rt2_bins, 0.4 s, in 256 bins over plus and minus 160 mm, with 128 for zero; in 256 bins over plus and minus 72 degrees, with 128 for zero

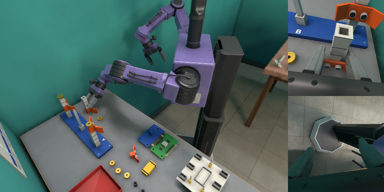R 255 -222 191, -49 -1 -87, -86 16 48, 94. L 638 137 62, 44 72 -54, 85 -52 0, 45. Base. Camera 86 804 758, 21 -74 -64, -97 -22 -6

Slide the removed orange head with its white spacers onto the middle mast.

0 128 128 128 128 128 128 0 133 136 124 128 128 128 129 128 128 128
